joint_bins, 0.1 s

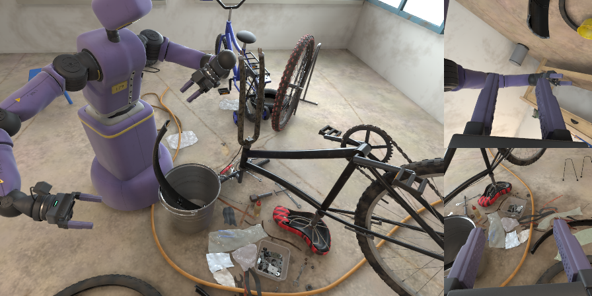R joints 76 81 -85 64 10 58 -117, 473 -370 590, 72 64 -26, 67 -75 0, 68. L joints 86 39 -41 93 -57 103 -35, 393 74 706, -43 -67 -60, 90 -25 -37, 36. Torso joints 7. Camera 941 -456 1158, -43 59 -68, 79 61 3

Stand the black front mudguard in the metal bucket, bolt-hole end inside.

128 128 128 128 128 128 128 254 128 128 127 128 128 128 128 136 128
